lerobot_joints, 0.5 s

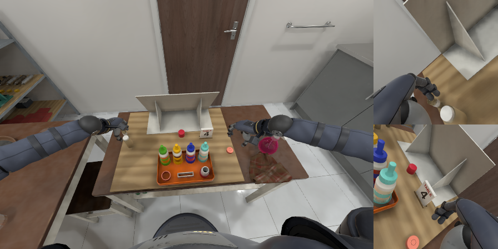R joints 64 75 -89 117 58 -37 23, 466 -279 154, 0 0 -100, 86 51 0, 59, tips 15 10 124, 24 84 125, 7 84 125, -10 40 66, -21 39 60. L joints 60 60 -82 102 43 -49 51, 564 283 132, 0 0 -100, -99 11 0, 55, tips 15 -12 124, 24 -82 126, 6 -82 125, -10 -40 66, -21 -39 59. Torso joints 746. Base. Camera 127 -7 703, 63 -6 -77, -9 -100 0
{"right_j1.pos": 64.0, "right_j2.pos": 75.1, "right_j3.pos": -88.9, "right_j4.pos": 117.3, "right_j5.pos": 58.2, "right_j6.pos": -36.8, "right_j7.pos": 23.2, "right_grip.pos": 61, "right_thumb_x.pos": 14.9, "right_thumb_y.pos": 9.9, "right_thumb_z.pos": 124.3, "right_index_x.pos": 24.1, "right_index_y.pos": 83.7, "right_index_z.pos": 125.5, "right_middle_x.pos": 6.7, "right_middle_y.pos": 83.8, "right_middle_z.pos": 125.0, "right_ring_x.pos": -9.8, "right_ring_y.pos": 40.4, "right_ring_z.pos": 66.1, "right_little_x.pos": -20.9, "right_little_y.pos": 39.4, "right_little_z.pos": 59.7, "left_j1.pos": 60.3, "left_j2.pos": 59.8, "left_j3.pos": -81.7, "left_j4.pos": 101.9, "left_j5.pos": 42.8, "left_j6.pos": -48.9, "left_j7.pos": 50.7, "left_grip.pos": 57, "left_thumb_x.pos": 14.7, "left_thumb_y.pos": -11.8, "left_thumb_z.pos": 124.5, "left_index_x.pos": 23.6, "left_index_y.pos": -81.8, "left_index_z.pos": 125.6, "left_middle_x.pos": 6.5, "left_middle_y.pos": -82.0, "left_middle_z.pos": 125.4, "left_ring_x.pos": -9.6, "left_ring_y.pos": -40.1, "left_ring_z.pos": 65.9, "left_little_x.pos": -20.9, "left_little_y.pos": -39.3, "left_little_z.pos": 59.3, "t1.pos": 746.3, "forward.pos": 0.0, "left.pos": 0.0, "turn_left.pos": 0.0}

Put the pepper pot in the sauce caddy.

{"right_j1.pos": 62.6, "right_j2.pos": 75.5, "right_j3.pos": -87.6, "right_j4.pos": 115.6, "right_j5.pos": 53.2, "right_j6.pos": -37.5, "right_j7.pos": 31.7, "right_grip.pos": 62, "right_thumb_x.pos": 15.0, "right_thumb_y.pos": 9.7, "right_thumb_z.pos": 124.3, "right_index_x.pos": 24.1, "right_index_y.pos": 83.5, "right_index_z.pos": 125.5, "right_middle_x.pos": 6.7, "right_middle_y.pos": 83.3, "right_middle_z.pos": 125.0, "right_ring_x.pos": -9.8, "right_ring_y.pos": 40.4, "right_ring_z.pos": 66.0, "right_little_x.pos": -20.7, "right_little_y.pos": 39.4, "right_little_z.pos": 59.8, "left_j1.pos": 60.2, "left_j2.pos": 59.8, "left_j3.pos": -81.7, "left_j4.pos": 102.0, "left_j5.pos": 42.8, "left_j6.pos": -48.9, "left_j7.pos": 50.7, "left_grip.pos": 58, "left_thumb_x.pos": 14.9, "left_thumb_y.pos": -11.6, "left_thumb_z.pos": 124.5, "left_index_x.pos": 23.6, "left_index_y.pos": -81.4, "left_index_z.pos": 125.8, "left_middle_x.pos": 6.5, "left_middle_y.pos": -82.4, "left_middle_z.pos": 125.6, "left_ring_x.pos": -9.7, "left_ring_y.pos": -40.1, "left_ring_z.pos": 65.6, "left_little_x.pos": -20.6, "left_little_y.pos": -39.3, "left_little_z.pos": 59.3, "t1.pos": 746.4, "forward.pos": -0.2, "left.pos": 0.0, "turn_left.pos": 0.0}
